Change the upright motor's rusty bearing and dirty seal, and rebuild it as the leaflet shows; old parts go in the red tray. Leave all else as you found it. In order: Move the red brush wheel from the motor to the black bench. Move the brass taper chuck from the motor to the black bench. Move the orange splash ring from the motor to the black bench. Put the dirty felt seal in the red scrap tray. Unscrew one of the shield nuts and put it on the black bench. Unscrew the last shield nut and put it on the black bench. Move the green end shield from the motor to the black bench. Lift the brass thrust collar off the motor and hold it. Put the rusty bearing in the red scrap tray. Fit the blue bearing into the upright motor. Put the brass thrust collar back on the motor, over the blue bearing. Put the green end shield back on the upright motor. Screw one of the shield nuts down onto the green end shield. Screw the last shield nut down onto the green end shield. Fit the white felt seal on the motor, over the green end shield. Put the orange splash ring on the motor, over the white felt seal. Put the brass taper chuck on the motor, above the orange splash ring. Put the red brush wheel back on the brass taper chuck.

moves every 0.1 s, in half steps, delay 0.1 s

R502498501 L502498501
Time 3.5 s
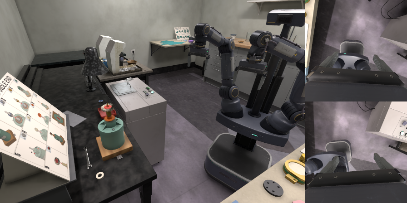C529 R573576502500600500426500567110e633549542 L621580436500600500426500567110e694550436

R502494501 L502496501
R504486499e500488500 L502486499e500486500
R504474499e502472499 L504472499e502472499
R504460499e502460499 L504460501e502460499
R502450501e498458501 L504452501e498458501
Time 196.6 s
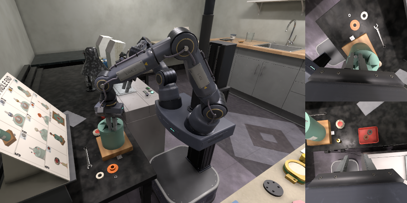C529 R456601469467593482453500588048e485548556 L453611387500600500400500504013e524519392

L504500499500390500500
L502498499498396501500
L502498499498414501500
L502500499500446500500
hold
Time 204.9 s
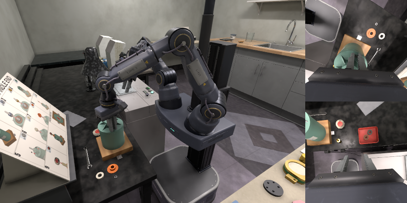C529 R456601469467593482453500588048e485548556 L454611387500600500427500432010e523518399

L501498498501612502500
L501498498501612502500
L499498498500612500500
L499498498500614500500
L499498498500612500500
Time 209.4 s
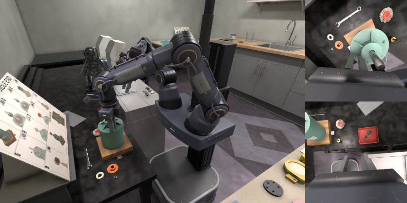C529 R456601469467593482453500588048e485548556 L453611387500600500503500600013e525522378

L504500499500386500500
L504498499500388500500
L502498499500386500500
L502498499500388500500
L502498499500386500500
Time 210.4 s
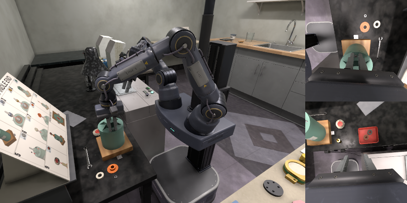C529 R456601469467593482453500588048e485548556 L453611387500600500411500454013e524519395

L502498499498410501500
L502500499500448500500
hold
L504498499500498500500
L504498499500500500487
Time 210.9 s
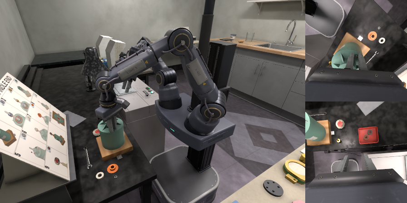C529 R456601469467593482453500588048e485548556 L453611387500600500447500416013e523519401

hold
hold
hold
hold
hold
L501498498501526502500
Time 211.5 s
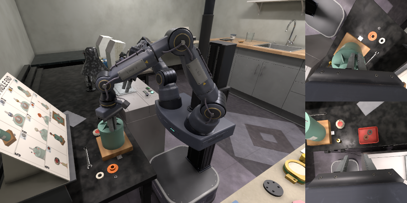C529 R456601469467593482453500588048e485548556 L454611387500600500447500415009e523519401

L501498498501556502500
L501498498500584500500
L501498498500602500500
L501498498500610500500
L501498498501612502500
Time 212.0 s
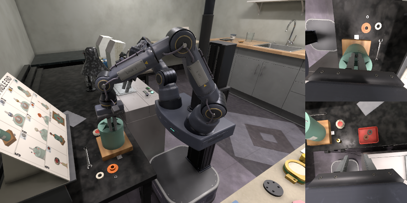C529 R456601469467593482453500588048e485548556 L454611387501600500406500466009e524519396

L499498498501614502500
L499498498500616500500
L499498498500616500500
L499498498501614502500
L499498498501614502500
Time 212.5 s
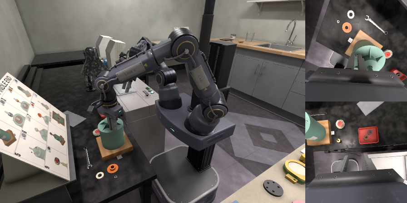C529 R456601469467593482453500588048e485548556 L454611387501600500423501564009e524519387

L499498498501614502500
L499498498500612500500
L499498498500616500500
L499498498501614502500
L498498501501616502500
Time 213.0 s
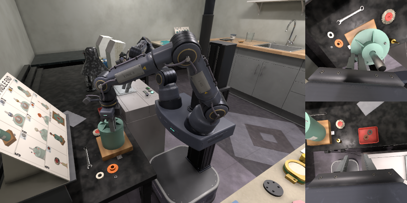C529 R456601469467593482453500588048e485548556 L454611387501600500516500599009e525522379

L498498501501614502500
L498498501501614502500
L500498500501614502500
L500498500501614502500
L500498500500614500500
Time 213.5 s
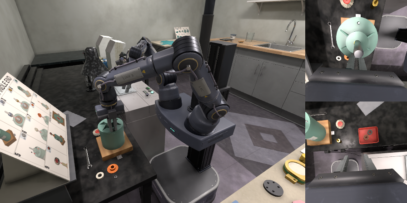C529 R456601469467593482453500588048e485548556 L454611387500600500594500535009e525525372

L500498500500614500500
L500498500502614499500
L500498500502608501500
L500498500501594502500
L501498502501574502500e496516478
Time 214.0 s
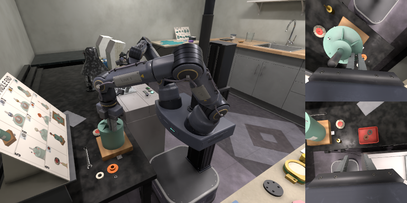C529 R456601469467593482453500588048e485548557 L454611387500600500579500439010e525529365

L502498501500540500500
hold
L502500501500504500500
hold
hold
L502500501500500500515
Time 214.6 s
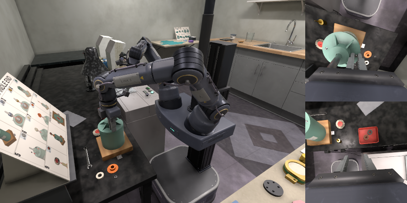C529 R456601469467593482453500588048e485548557 L453611387500600500561500421010e525531362

L502500501500500500504
hold
hold
hold
hold
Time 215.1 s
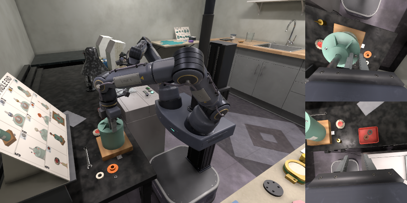C529 R456601469467593482453500588048e485548556 L454611387500600500561500421014e525531362

hold
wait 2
L502478499
L502462499
L502458499
L504468499500496500500
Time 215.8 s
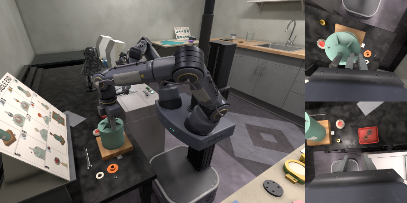C529 R456601469467593482453500588048e485548557 L453608387500600500561500421014e526530362

L502480499500478500500
L502492499500452500500
L502500499500422500500
L502500499500400500500
L502498499500390500500
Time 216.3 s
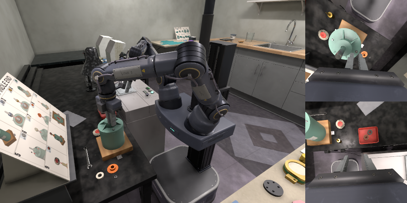C529 R456601469467593482453500588048e485548557 L453603387500600500584500445014e527527365

L502498499500388500500
L504498499500386500500
L504500499500386500500
L502500499500386500500
L502498499500386500500
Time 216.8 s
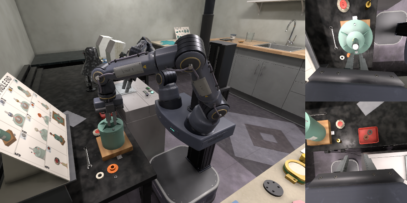C529 R456601469467593482453500588048e485548556 L454603387500600500590500543014e527523372

L502498499500386500500
L502498499500386500500
L502498499500388500500
L502498499498390501500
L504498499500410500500
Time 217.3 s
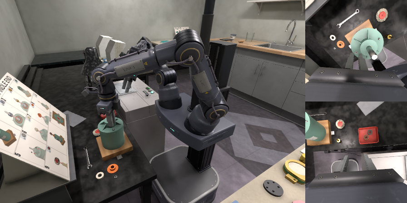C529 R456601469467593482453500588048e485548556 L453603387500600500507500600014e527520378

L504498499500434500500
L506488492500462500500
L507482486500482500512
L513494470500484500500
L516514457500476500500
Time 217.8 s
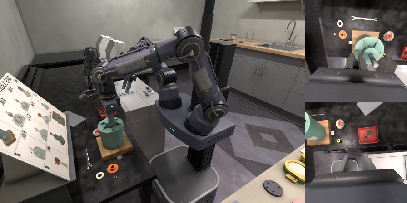C529 R456601469467593482453500588048e485548556 L454601386500600500455500589014e528518382

L516526450500468500500
L515532453501464502500
L515536455500462500500
L512538458500462500500
L508538459500462500500
